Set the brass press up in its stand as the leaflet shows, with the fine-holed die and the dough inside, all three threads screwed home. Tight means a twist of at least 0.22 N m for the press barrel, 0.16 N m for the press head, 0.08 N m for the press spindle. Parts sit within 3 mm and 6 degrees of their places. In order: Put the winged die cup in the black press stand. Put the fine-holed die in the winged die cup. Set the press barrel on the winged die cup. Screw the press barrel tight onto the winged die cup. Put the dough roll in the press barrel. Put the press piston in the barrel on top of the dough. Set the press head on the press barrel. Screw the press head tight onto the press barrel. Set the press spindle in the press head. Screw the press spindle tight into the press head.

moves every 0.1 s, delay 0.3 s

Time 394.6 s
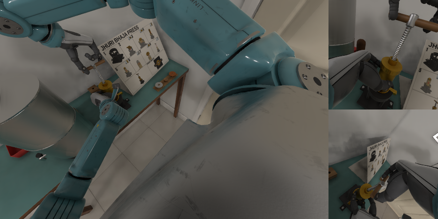C558 R436575341500600500549500587035t510512624i516580625m506544574e495519328 L436613340501553585600500499027t514481624i514424625m506455563e441596229

Rt511503500
Rt511503500
Rt512504500 Lt502475494i504528493
R501499500500498500500t512504500i497499499 Lt501490499i502511499
R501497500500493500500 Lt500501500i500499500
R501488501500489500500t512504500e509485501 Lt500501500
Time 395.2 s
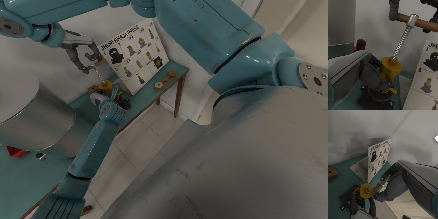C558 R436576341500600500546500589035t512513624i516581626m506544574e496518329 L436612340501553585600500498027t514481624i514424625m506455563e441596229

R502477500500488500500t510501500i497502500e512478500 Lt500501500i499499500e496497501
R511470493501491504500t508498500i497505500e522476505 L500498497t500502500i500499500
R522476486501494508500t498495500i501505500e533480512 L500497495t500505500i500496500m500500501e490496498
R530480483501496512500t492495500i502502500e542483517 L500491486t501510500i501491500m500501505e480495493
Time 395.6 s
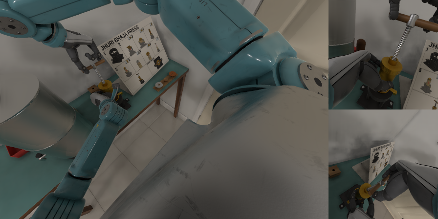C558 R437575341500600500536500593034t517513625i515581625m506544574e498516329 L436613339501553585600500499030t514483624i514422626m506455563e441596229

R533484480500496515500t491496500e545487517 L501484475t501513500i501486500m500500506e472494488
R530489481500497513500t494498500 L506481467499502501500t501511500m500500506e473497483
R525492485500497510500 L511481467497505501500i500495500m500500506
R515496491500498506500 L514484471493510502500m500501505
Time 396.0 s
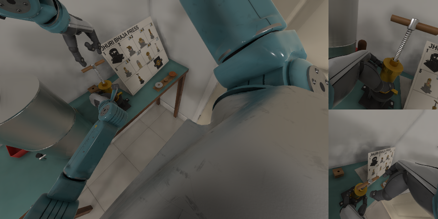C558 R444564337489599501526502597040t521510625i514586625m506544574e511507334 L436611337501553585600500499038t514489624i514417626m506456565e436594228

L516487477491513503500
L517488479490515503500e483492492
L518488480490515503500e484490495
L517490483492512503500e488492497
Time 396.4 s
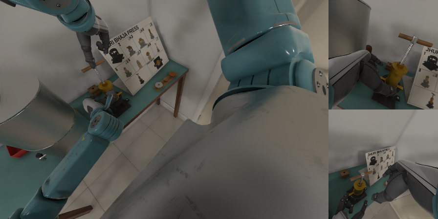C558 R453560331473596501521505598042t515508625i515585625m506544574e524505338 L440604324506557582600501492054t515500624i515407626m506456573e427594221

L514493487494509502500
L508497493496506501500
hold
hold
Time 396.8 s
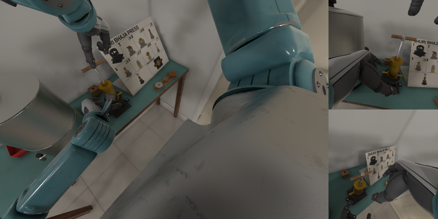C558 R453560331473596501521505598042t515508625i515585625m506544574e525505338 L448599315518567572596504472053t515500624i515407626m506457574e421591219

L500499500
hold
hold
hold
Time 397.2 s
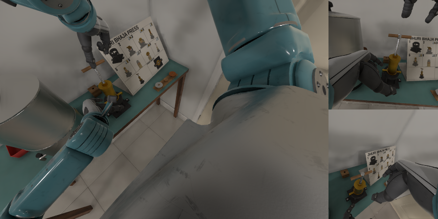C558 R453560331474596501521505598042t515508625i515585625m506544574e525505338 L450599313522570568594503467053t515500624i515407626m506457574e420590218

hold
hold
hold
hold
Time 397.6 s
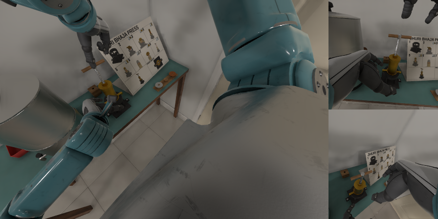C558 R453560331474596501521505598042t515508625i515585625m506544574e525505338 L450598313521570568594503467053t515500624i515407626m506457574e420590219

hold
hold
hold
hold
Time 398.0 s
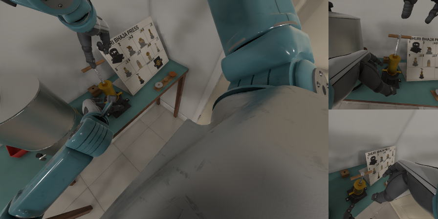C558 R453560331474596501521505598042t515508625i515585625m506544574e525505338 L450598313521570568594503467053t515500624i515407626m506457574e420590219

done
